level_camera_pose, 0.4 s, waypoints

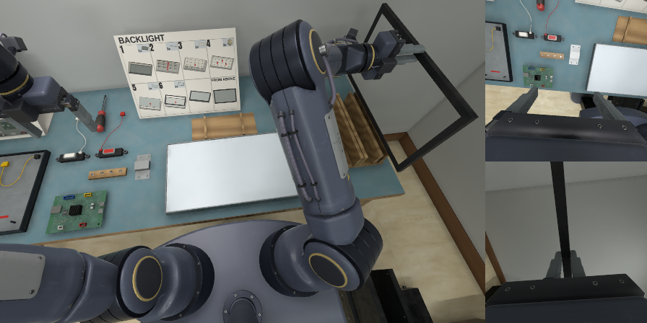R 449 380 521, 99 0 13, 0 -100 0, 17. L -396 401 296, 0 100 0, 99 0 15, 110. Base. Head -8 62. Camera 736, 0 88 47, 100 0 0
R612595380599500513500400500017 L401600324500600500599500515110 B500500500 E500500

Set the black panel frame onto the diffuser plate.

R584599377586536535534407514000
